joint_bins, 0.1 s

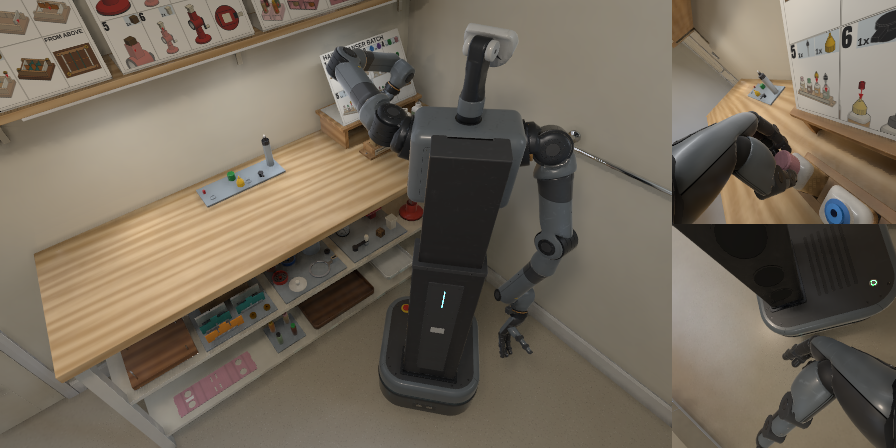R joints -23 21 -51 47 29 -41 -19, -119 -299 467, -80 -39 -46, 23 52 -82, 96, tips 17 -13 122, 29 106 123, 6 107 125, -18 107 121. L joints 99 63 -111 82 -88 98 -35, 543 317 1015, 0 0 -100, 40 -92 0, 23, tips 17 -28 123, 25 -67 124, 6 -68 124, -13 -41 58. Torso joints 704. Base. Camera -935 98 1896, 68 20 -70, 21 -97 -8

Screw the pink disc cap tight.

129 127 128 125 129 129 127 255 128 128 128 128 128 128 128 128 128 128 128 128 135 138 122 146 112 111 103 20 128 129 129 128 127 128 128 127 128 128 128 128 129 128 128 128
